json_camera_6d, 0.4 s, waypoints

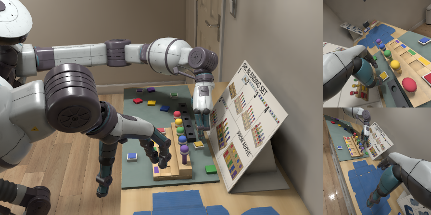R -62 134 750, 3 88 47, 74 -34 59, 119, tips 21 -14 152, 30 130 154, 6 130 155. L 135 82 1280, 3 91 42, -3 -42 91, 23, tips 22 -28 153, 22 -89 155, 9 -54 92. Base. Camera 763, -3 -88 -48
{"right": {"position": [-0.062, 0.134, 0.750], "rotation": [-0.676, -0.333, 0.658, 0.737, -0.338, 0.586], "gripper": 0.119, "thumb": [0.021, -0.014, 0.152], "index": [0.030, 0.130, 0.154], "middle": [0.006, 0.130, 0.155]}, "left": {"position": [0.135, 0.082, 1.280], "rotation": [-0.999, 0.035, -0.015, -0.028, -0.424, 0.905], "gripper": 0.023, "thumb": [0.022, -0.028, 0.153], "index": [0.022, -0.089, 0.155], "middle": [0.009, -0.054, 0.092]}, "base": [0.000, 0.000, 0.000]}

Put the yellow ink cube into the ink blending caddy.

{"right": {"position": [-0.062, 0.134, 0.750], "rotation": [-0.676, -0.333, 0.658, 0.737, -0.339, 0.585], "gripper": 0.119, "thumb": [0.021, -0.013, 0.152], "index": [0.030, 0.130, 0.154], "middle": [0.006, 0.130, 0.155]}, "left": {"position": [0.138, 0.124, 1.303], "rotation": [-0.999, 0.045, -0.012, -0.030, -0.424, 0.905], "gripper": 0.023, "thumb": [0.022, -0.027, 0.153], "index": [0.022, -0.088, 0.155], "middle": [0.009, -0.053, 0.092]}, "base": [0.000, 0.000, 0.000]}
